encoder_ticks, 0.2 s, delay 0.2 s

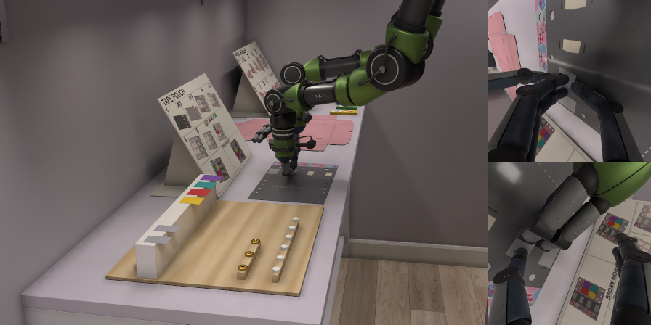R joints -14 13 69 9 -88 -45, 543 -7 67, 24 64 -73, 49 56 66, 126, tips 0 -75 146, 12 74 147, -12 74 147. L joints -18 9 67 2 -76 -63, 499 -6 27, 11 -66 -75, -13 74 -67, 3, tips 0 10 145, 12 -9 146, -12 -9 147. Torso joints 777. Base. Camera -81 1583 562, 40 -87 -29, -91 -41 -3
1889,2198,2830,2151,1052,1538,126,0,-75,146,12,74,147,-12,74,147,1841,2156,2816,2067,1180,1335,3,0,10,145,12,-9,146,-12,-9,147,777,0,0,2048

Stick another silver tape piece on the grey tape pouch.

1892,2193,2825,2157,1067,1531,126,0,-82,142,12,74,147,-12,74,147,1850,2144,2849,2067,1158,1326,19,0,19,146,12,-17,147,-12,-18,147,776,0,0,2048
